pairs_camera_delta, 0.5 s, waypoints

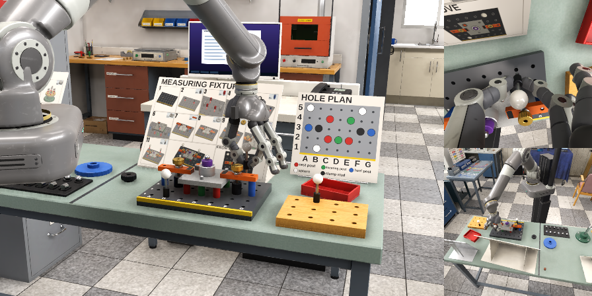R 65 31 1306, 1 97 24, 84 12 -53, 10, tips 0 -18 175, 30 94 177, 0 15 178, -30 100 175. Base. Camera 440, 1 -97 -26

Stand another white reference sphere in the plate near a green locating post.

position x=-2 y=+18 z=+4 rotation rx=+0.3 ry=+0.1 rz=+0.1 grip=-10 thumb thumb_x=+0 thumb_y=+14 thumb_z=-5 middle middle_x=+0 middle_y=-22 middle_z=-10 ring ring_x=+0 ring_y=+0 ring_z=+0 | base forward=+0 left=+0 turn_left=+0.0
